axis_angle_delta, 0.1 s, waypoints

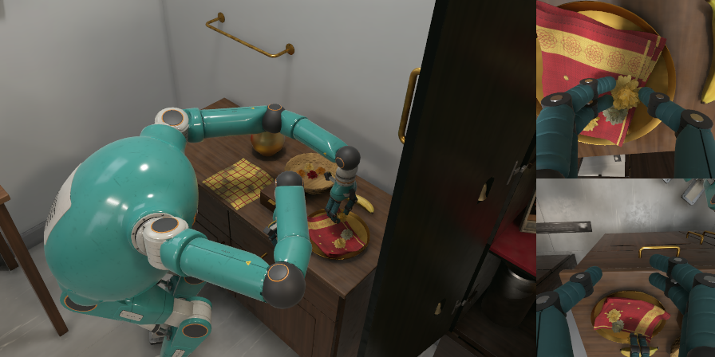R 423 -139 137, 0 0 -100, -63 78 0, 52, tips 0 -35 145, 12 34 146, -12 34 147. L 625 40 55, 0 -1 -100, 88 47 0, 25, tips 0 23 146, 12 -18 146, -12 -20 147. Base. Camera 270 -1040 1213, 8 74 -67, 99 -12 -1

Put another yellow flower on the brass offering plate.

right position: 0.0 0.0 0.0; gripper: 5.1; thumb: 0.0 0.0 0.0; index: 0.0 -0.1 0.0; middle: 0.0 0.1 -0.1
left position: 0.1 -0.6 -2.5; rotation: 0.85 0.50 -0.15 0.2; gripper: 1.0; thumb: 0.0 -0.5 -0.1; index: 0.0 0.3 -0.1; middle: 0.0 0.5 -0.1
base: 0.0 0.0 0.1
